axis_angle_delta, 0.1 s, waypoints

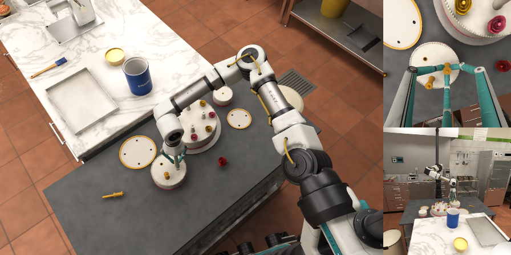R 350 -507 85, 1 0 -100, -83 56 0, 11, tips 0 -13 198, 11 7 198, -9 5 198. Base. Camera 398 22 1258, -12 -50 -86, -96 28 -3

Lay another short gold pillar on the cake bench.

position: -0.1 0.0 0.3; rotation: 0.16 -0.99 0.00 9.9; gripper: 0.0; thumb: 0.0 1.0 -0.3; index: -1.5 -0.9 -0.5; middle: 1.3 -0.7 -0.5
base: 0.0 0.0 0.0
